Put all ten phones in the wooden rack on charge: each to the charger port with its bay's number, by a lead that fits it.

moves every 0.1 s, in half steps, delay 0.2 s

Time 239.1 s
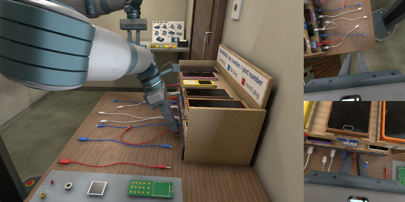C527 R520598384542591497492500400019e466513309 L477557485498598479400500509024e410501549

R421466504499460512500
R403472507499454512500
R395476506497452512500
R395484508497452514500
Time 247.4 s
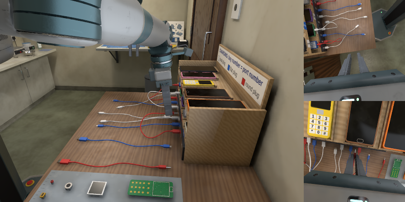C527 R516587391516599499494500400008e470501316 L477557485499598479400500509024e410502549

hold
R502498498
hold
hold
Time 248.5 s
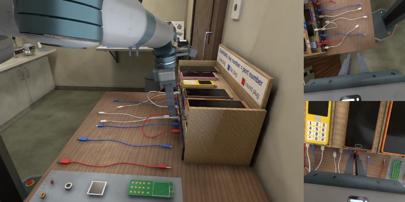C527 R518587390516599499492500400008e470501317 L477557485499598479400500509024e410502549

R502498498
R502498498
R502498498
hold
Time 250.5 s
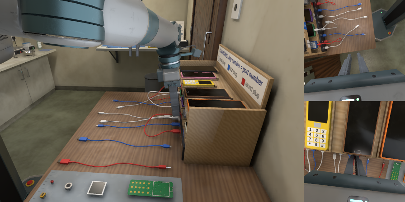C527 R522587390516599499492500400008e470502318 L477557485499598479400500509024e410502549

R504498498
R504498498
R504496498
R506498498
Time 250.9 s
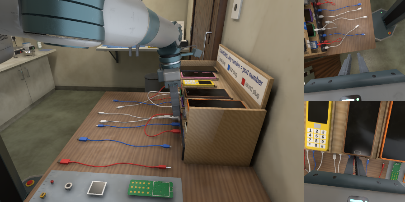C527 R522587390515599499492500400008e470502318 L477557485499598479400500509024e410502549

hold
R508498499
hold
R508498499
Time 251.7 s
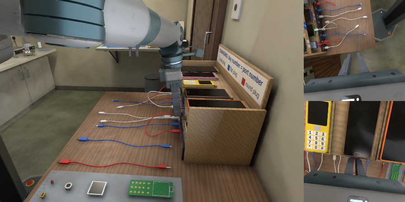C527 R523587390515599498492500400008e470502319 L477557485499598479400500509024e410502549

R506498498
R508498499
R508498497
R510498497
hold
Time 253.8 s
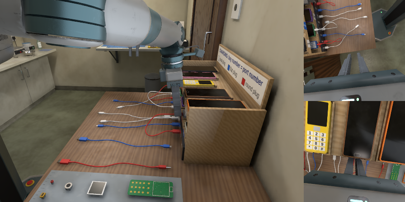C527 R523587390515599498492500400008e470502319 L477557485499598479400500509024e410502549

hold
hold
R496498500500500500515
R496498498500500500514
R498498498
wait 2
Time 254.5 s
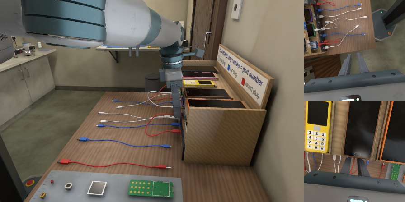C527 R523587390515599498492500400022e470502319 L477557485499598479400500509024e410502549

hold
R490480501
R482466503
R472458494
R466466477500500498500
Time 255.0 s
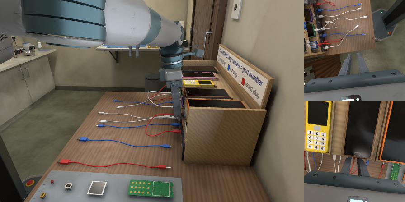C527 R522586390514599498492499400022e470502319 L477557485498598479400500509024e410502549

R462476443
R460486417500500496500
R463492411500504496500
R464496425500510496500
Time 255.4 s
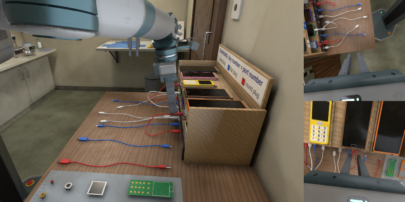C527 R518581386516599498492499400022e469498314 L477557485499598479400500509024e410502549

R469498454500524498500
R472500478500536500500
R474502496500544502500
R476504504500548500500
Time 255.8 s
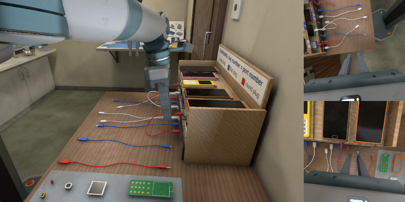C527 R512581375518598498485500401022e464498301 L477557484499598479400500508024e410502549

R477504508500550500500
R477504510500550500500
R479504512500550500500
R479508514500550500500e512506529
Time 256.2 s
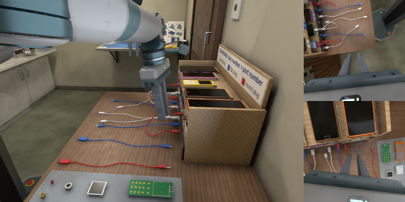C527 R509581375516598493461500408022e465499302 L477557485498598479400500509024e410502549

R479510516500550500500
R479510516500550500500
R479510518500550500500
R478510520500550500500
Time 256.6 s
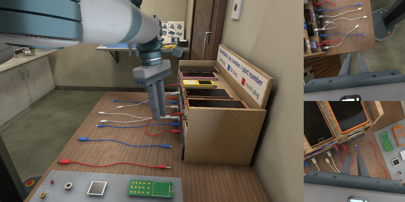C527 R506583378514598489438500422022e466499306 L477558485499598479400500509024e410502549

R481514519500550500500
R481516519500550500500
R483520519500550500500
R483520517500550500500
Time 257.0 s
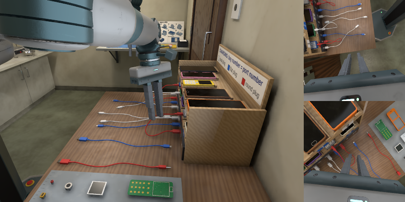C527 R503585381510598486419500442022e468501311 L477557485499598479400500509024e410502549

R487522513500550500500
R489522511500550500500
R491524509500550500500
R491528507500548500500
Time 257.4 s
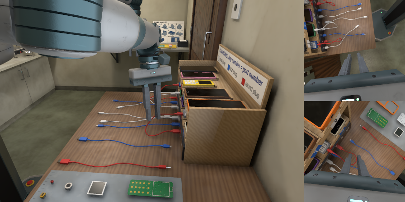C527 R501588384506598484406500465022e469504315 L477557485499598479400500509024e410502549

R494540504500534500500
R496550500500520498500
R498554498
R498550498
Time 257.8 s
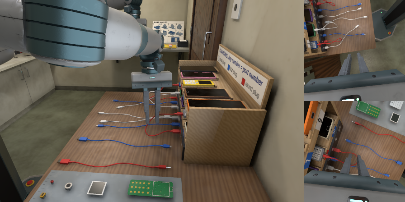C527 R500593385502598482401500488022e470508318 L477557485499598479400500509024e410502549

R500534498
hold
hold
hold
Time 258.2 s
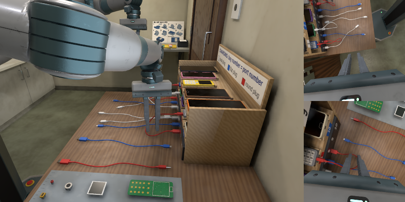C527 R500601385502598482400500490022e469513319 L477557485499598479400500509024e410502549

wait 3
R498498498
hold
hold
R499492490500492500500
R501486480500482500500
R502480468500472500500
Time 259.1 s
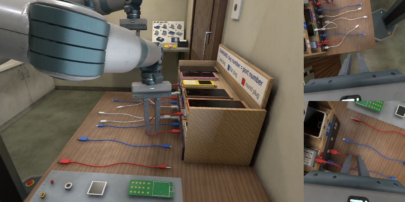C527 R500601385502598482400500490022e469513319 L477557485499598479400500509024e410502549

R503478462500462500500
R503478460500456502500
R505482460500452502500e491476463
R507486466500450502500
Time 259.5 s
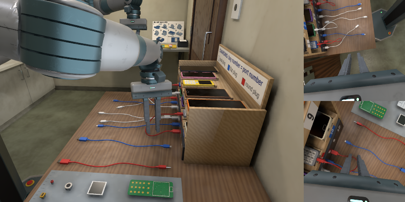C527 R501599381504598483402500478022e468511315 L477557485499598479400500509024e410502549

R508492471500450500500
R508496475500448500500
R510498479500448500500
R511498481500448500500
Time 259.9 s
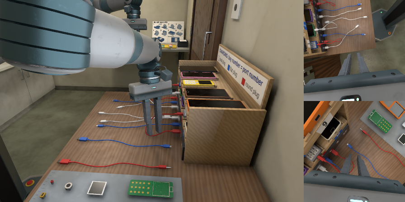C527 R502597376508598484411500453022e467508309 L477557485499598479400500509024e410502549

R513498485500450500500
R513498487500450500500
R513496487500450500500
R513496489500448500500
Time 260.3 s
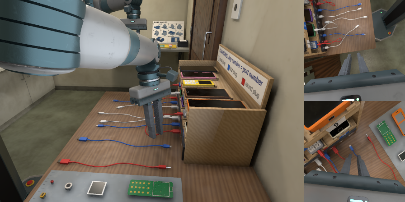C527 R504597373512598487428500431022e465507305 L477557485499598479400500509024e410502549

R513498491500448500500
R515502493500448500500
R514506495500450500500
R514512497500452500500
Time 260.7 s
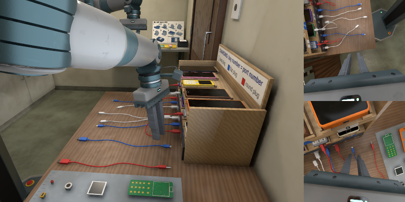C527 R506597371515598491449499414022e464506302 L477557485499598479400500509024e410502549

R512516497500456500500
R508518497500464500500
R506514496500472498500
R502508498502482498500
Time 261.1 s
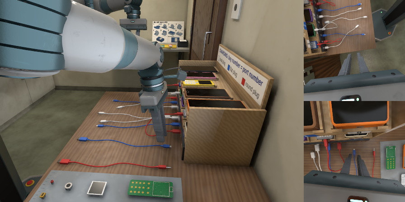C527 R509599370516599495474499404022e463506300 L477557485499598479400500509024e410502549

R500504498
hold
hold
hold
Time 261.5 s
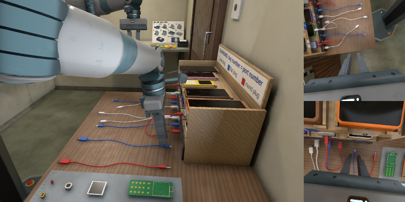C527 R510601370517598497486500401022e463507299 L477557485499598479400500509024e410502549

hold
R500502500
R500506500
R500510500500498500500
R500512498
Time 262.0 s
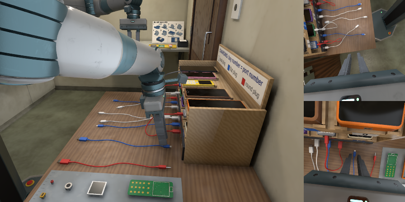C527 R510601370517598498486500401022e462507299 L477557485499598479400500509024e410502549

R500512498
R500512498
R500512500
R498510500
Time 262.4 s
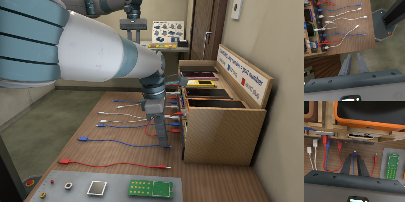C527 R510603370517598498487500401022e462508299 L477557485499598479400500509024e410502549

R498508500
R498506500
hold
R498502500
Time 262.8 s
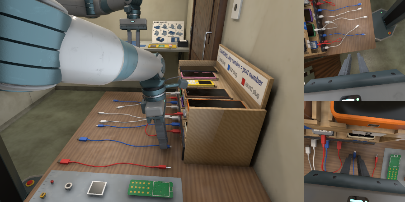C527 R510605370517598498487500401022e463509299 L477557485499598479400500509024e410502549

hold
R498500500
R498500500
R498500498
R498502498
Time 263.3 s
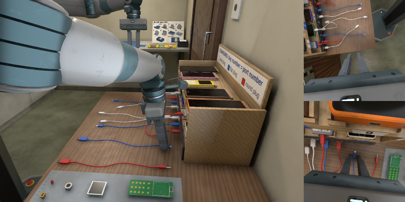C527 R510606370517598498487500401022e463509300 L477557485499598479400500509024e410502549

hold
hold
R498500500
R498500500
hold
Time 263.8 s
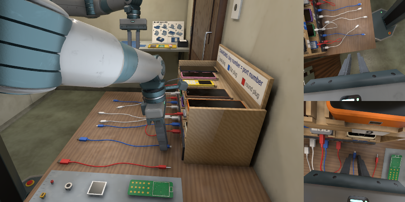C527 R510606370517598498487500401022e462510300 L477557485499598479400500509024e410502549

R498500498
R498502498
R500502500
Re505496510
R498498500e502502504
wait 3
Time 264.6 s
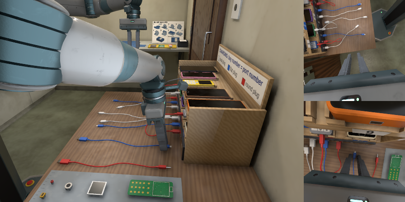C527 R510606370517598498487500401022e463509300 L477557485499598479400500509024e410502549

hold
hold
R500498500500500500478
hold
hold
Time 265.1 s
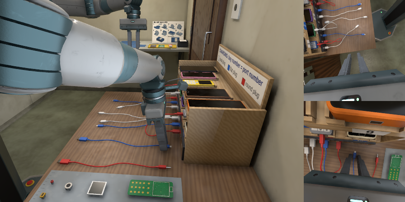C527 R510606370517598498487500401022e462510300 L477557485499598479400500509024e410502549

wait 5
R498488498500498500500
R498476498
R500460498500496500500
R502448496500494500500
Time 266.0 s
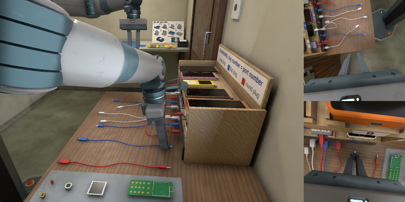C527 R510606370517598498488500401011e463510300 L477557485499598479400500509024e410502549

R504442494500494500500
R507440492500494500500
R511438493
R517438493500496500500
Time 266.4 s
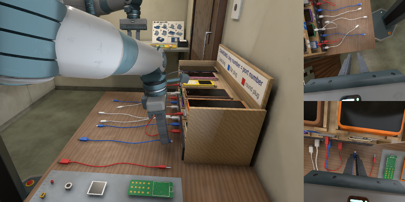C527 R511600369517598498490500400011e462506298 L477557485499598479400500509024e410502549

R523442492
R527452490
R527468492
R525482494
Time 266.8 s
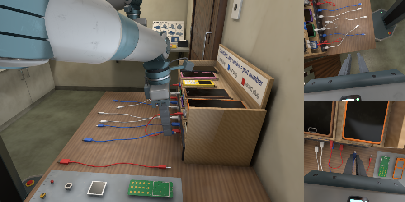C527 R513590368517598499492500400011e462502297 L477557485499598479400500509024e410502549

hold
R508496499
hold
R500498500
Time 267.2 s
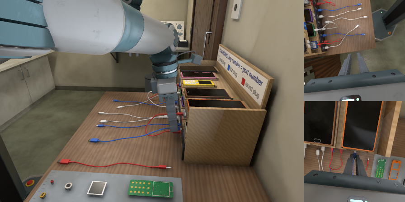C527 R517587367517599499492500400011e462500297 L477557485499598479400500509024e410502549

hold
hold
hold
R500498498
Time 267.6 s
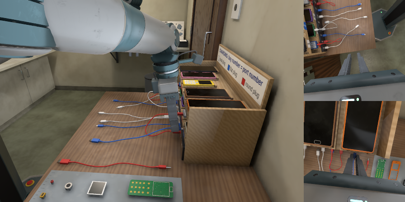C527 R518587367517598499492500400011e462500298 L477557485499598479400500509024e410502549

R502500496
R504500496
R504498498
R506498498
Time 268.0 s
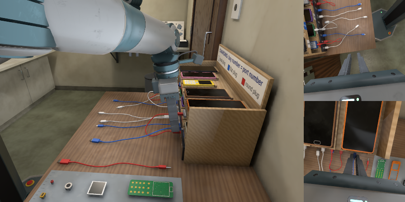C527 R518587367517598499492500400011e462500298 L477557485499598479400500509024e410502549

hold
R504498498
R502498498
R502498498
